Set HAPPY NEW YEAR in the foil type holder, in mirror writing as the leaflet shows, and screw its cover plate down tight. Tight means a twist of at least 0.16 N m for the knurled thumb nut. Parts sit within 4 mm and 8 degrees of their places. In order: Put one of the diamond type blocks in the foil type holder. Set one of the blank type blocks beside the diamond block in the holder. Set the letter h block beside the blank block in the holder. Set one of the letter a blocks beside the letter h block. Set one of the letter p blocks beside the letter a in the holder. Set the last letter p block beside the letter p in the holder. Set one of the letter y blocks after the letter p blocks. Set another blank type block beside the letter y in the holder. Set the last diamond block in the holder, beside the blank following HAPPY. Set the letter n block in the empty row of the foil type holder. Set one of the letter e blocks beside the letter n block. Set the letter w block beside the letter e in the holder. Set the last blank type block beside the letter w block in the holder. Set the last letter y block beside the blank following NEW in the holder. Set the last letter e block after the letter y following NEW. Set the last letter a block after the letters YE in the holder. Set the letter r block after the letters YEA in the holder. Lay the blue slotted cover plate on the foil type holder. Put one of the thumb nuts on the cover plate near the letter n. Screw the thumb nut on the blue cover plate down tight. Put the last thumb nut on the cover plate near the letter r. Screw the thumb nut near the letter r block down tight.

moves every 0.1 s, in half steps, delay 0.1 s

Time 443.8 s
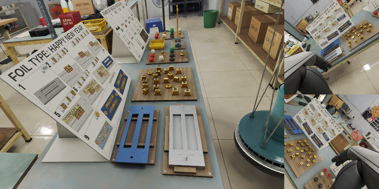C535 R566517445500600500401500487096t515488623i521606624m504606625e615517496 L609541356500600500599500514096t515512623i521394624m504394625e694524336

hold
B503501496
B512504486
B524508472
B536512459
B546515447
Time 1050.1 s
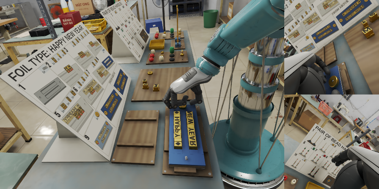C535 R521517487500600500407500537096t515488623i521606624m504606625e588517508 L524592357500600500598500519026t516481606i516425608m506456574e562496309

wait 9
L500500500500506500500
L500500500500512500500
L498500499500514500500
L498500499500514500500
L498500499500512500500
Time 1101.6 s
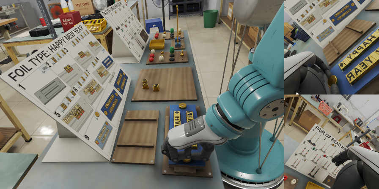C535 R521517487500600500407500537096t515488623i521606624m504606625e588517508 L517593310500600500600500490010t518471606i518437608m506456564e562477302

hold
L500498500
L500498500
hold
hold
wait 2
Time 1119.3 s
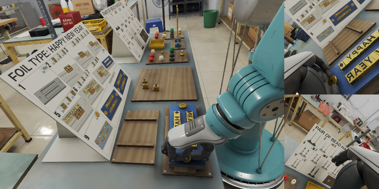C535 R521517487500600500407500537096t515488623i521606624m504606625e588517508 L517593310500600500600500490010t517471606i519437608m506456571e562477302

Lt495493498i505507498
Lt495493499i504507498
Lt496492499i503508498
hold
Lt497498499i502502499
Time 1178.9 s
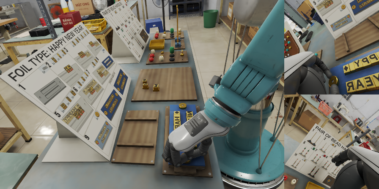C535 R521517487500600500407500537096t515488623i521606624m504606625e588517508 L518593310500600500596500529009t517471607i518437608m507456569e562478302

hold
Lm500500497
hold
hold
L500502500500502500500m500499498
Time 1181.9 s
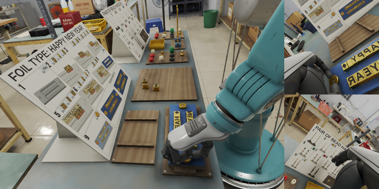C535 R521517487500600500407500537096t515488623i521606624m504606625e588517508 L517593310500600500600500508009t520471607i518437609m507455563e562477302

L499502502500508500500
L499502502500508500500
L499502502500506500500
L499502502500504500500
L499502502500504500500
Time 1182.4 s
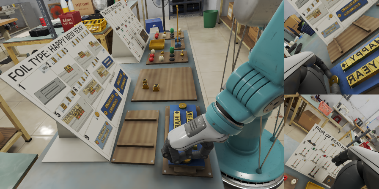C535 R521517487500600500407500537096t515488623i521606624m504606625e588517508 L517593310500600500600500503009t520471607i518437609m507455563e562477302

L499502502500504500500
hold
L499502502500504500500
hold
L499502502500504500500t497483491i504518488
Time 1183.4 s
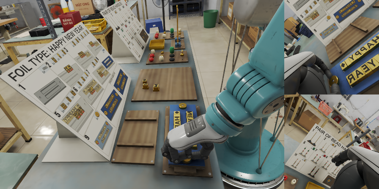C535 R521517487500600500407500537096t515488623i521606624m504606625e588517508 L517593310500600500600500499010t520471607i518437608m507455563e562477302

L499502502500504500500
hold
L499502502500504500500
hold
L499502502500504500500
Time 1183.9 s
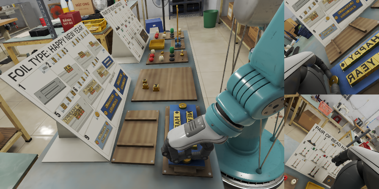C535 R521517487500600500407500537096t515488623i521606624m504606625e588517508 L517593310500600500600500497010t520471607i518437608m507455563e562477302

hold
L499502502500504500500
hold
L498502503500504500500
L499502504500504500500
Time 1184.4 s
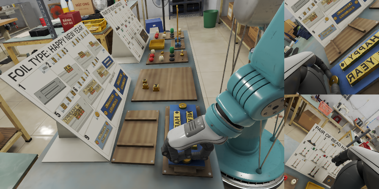C535 R521517487500600500407500537096t515488623i521606624m504606625e588517508 L517593310500600500600500495010t520471607i518437608m507455563e562477302

Lt496483491i504519488
L499502504500504500500
hold
L498502503500504500500
L498502503502504501500
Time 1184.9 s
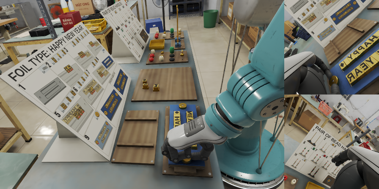C535 R521517487500600500407500537096t515488623i521606624m504606625e588517508 L517593310501600500600499493010t519471607i518437608m507455563e562477302

L500502503502504501500
L500502503500504500500
hold
hold
L500500500500500500500
hold
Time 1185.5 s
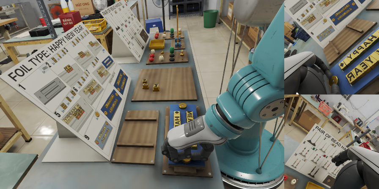C535 R521517487500600500407500537096t515488623i521606624m504606625e588517508 L517593310500600500600500491009t519470607i518437609m507455563e562477302

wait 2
Lt498486493i504517490
Lt498494497i501508496
L500502503500504500500t500501500i501500500
Li500499500
Lt500502500i500498500
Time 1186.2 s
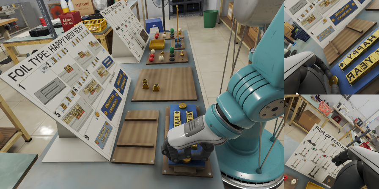C535 R521517487500600500407500537096t515488623i521606624m504606625e588517508 L517593310500600500600500490010t519471607i518437609m507455563e562477302

Lt500503500i500498500
Lt500505500i500496500
hold
Lt499501500i499497499m500501503
Lt499499500m500500506
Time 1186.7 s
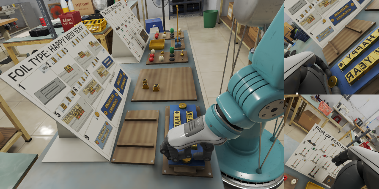C535 R521517487500600500407500537096t515488623i521606624m504606625e588517508 L517593310500600500599500490018t518476607i517432609m507456564e563477302

Lm500500506
Lm500500506
L500498500m500501505
L500494500t499500500m499501504
L498490499t499501500i500499500
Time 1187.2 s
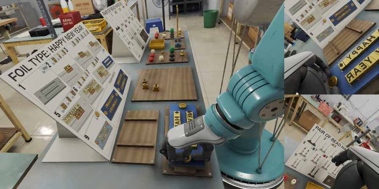C535 R521517487500600500407500537096t515488623i521606624m504606625e588517508 L517593310500600500599500490016t518475607i517431608m506457573e562477302

L498484499m500500501
L501478498t500502500i500499500
L504472498500496500500t500502500i500498500
L503466500500492500500i500499500
L503458502500490500500t500503500i500497500
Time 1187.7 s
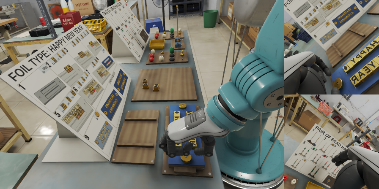C535 R521517487500600500407500537096t515488623i521606624m504606625e588517508 L518587310500600500600500492019t517477607i517429608m506457574e560472302

L506454505500488500500t500501500i500499500
L511450506500486500500t499504500i499496500
L514446505500486500500t499501500i499499500
L518444506500486500500t499505500i499495499
L520444510500484500500t500501500i500499500
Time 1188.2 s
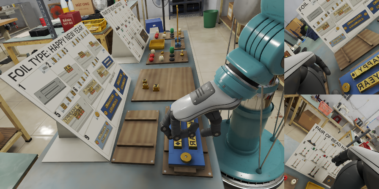C535 R521517487500600500407500537096t515488623i521606624m504606625e588517508 L520574311500600500600500504024t516480607i516426608m506457574e555457304

L522446511500484500500t499506503i499494503
L523450512501486498500t500502500i500499500e503450510
L525454514501486498500t499505504i499495505e514454505
L528458513500488500500i499497503e515460504
L526464512500490500500t499505506i499495506e515466504
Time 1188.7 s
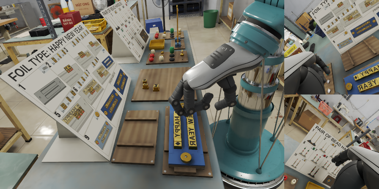C535 R521517487500600500407500537096t515488623i521606624m504606625e588517508 L527559315500600500598500519034t515487611i515419612m506457574e554441307

L522468511500492500500t500502503i500498502e517470500
L517476510500494500500t500502503i500498503e516478499
L512482507500494500500t500501502e513484500
L508492503
hold
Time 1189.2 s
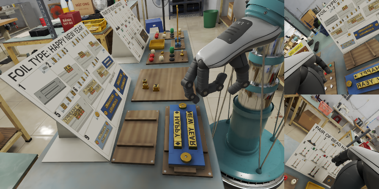C535 R521517487500600500407500537096t515488623i521606624m504606625e588517508 L532553317500600500597500524039t515490615i515416616m506457574e557436308

hold
hold
hold
hold
hold
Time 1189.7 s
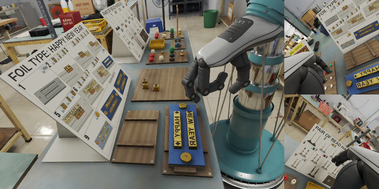C535 R521517487500600500407500537096t515488623i521606624m504606625e588517508 L531553317500600500597500524039t515490616i515416616m506457574e557436308

hold
hold
hold
hold
hold
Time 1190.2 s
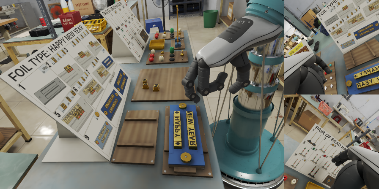C535 R521517487500600500407500537096t515488623i521606624m504606625e588517508 L531553317500600500597500524039t515490616i515416616m506457574e557436308

done
